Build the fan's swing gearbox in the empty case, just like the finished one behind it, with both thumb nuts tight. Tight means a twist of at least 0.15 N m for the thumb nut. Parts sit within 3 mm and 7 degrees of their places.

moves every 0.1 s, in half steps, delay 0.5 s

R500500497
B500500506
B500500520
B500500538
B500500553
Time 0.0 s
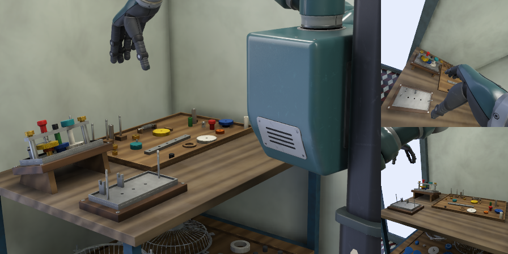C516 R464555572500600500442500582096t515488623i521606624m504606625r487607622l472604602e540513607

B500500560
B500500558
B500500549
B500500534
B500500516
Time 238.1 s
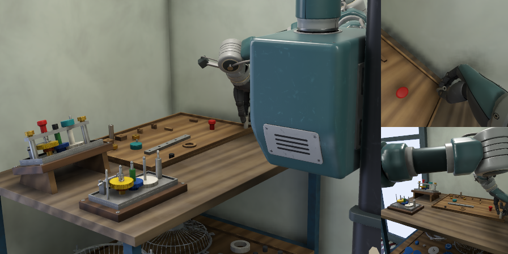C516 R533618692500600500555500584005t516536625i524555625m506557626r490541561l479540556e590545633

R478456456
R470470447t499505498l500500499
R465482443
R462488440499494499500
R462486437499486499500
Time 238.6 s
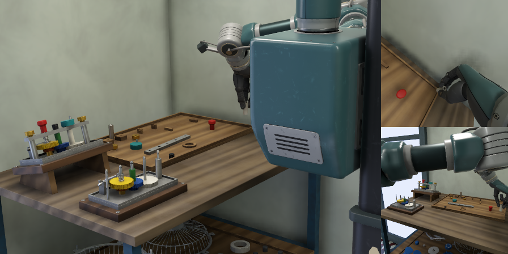C516 R533607691500600500555500583005t516536625i524555625m506557626r490541561l479540556e593543632

R464486436500478500500e496488499
R462488437500472500500
R462490437500470500500
R464490438500470500500
R467490438500468500500
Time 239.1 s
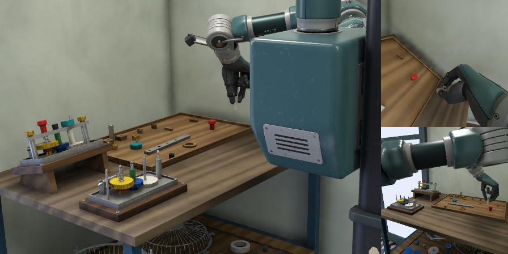C516 R524601676500600500552500585005t516536624i524555625m506557626r490541561l478540555e590540633

R471492437499468499500
R471490437500470500500
R468486437499470501500
R467486438499470501500e489486498
R467488441500470500500
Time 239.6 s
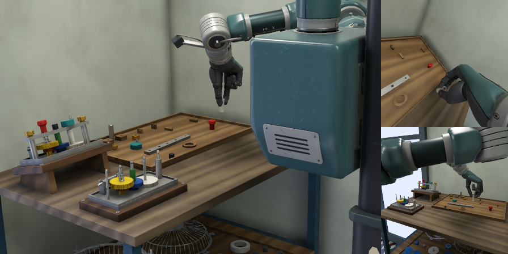C516 R514598660500600501528499596005t516536624i524555625m506557626r490541561l478540555e589538632

R464488441500470500500
R464486441499470499500
R465488437499470499500
R465488434500470500500t498505499m500496498
R468488434500470500500
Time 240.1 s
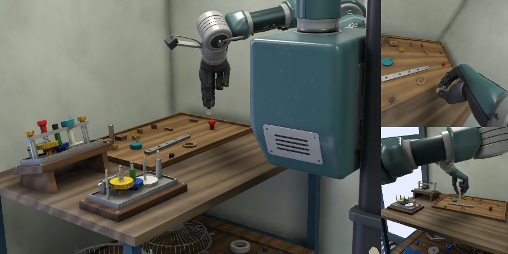C516 R505595644500600501499499600005t516536624i524555625m506557626r490541561l478540555e587535632

R468488437499470501500e477484499
R468492440499470501500
R468494440500470500500
R469496438500470500500
R469494438500470500500
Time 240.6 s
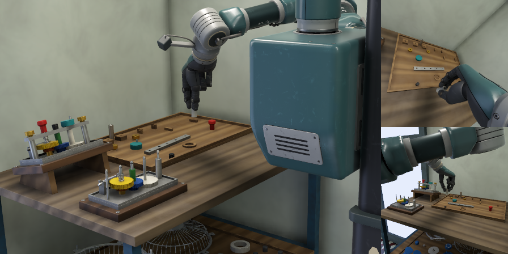C516 R495592628501600501471499596005t515536625i524555625m506557626r490541561l478540555e580532632

R471494437500470500500
R469492435500470500500
R469492435499470501500e468488491
R469492435499470501500
R472492435500470500500
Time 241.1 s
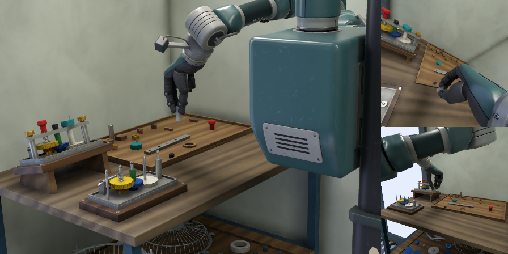C516 R486590611500600501446500584005t515536625i524555625m507557626r490541561l478540555e572529632

R472494435500472500500
R469496435500478500500
R466496435500484500500
R469502438
R475512443e445494478
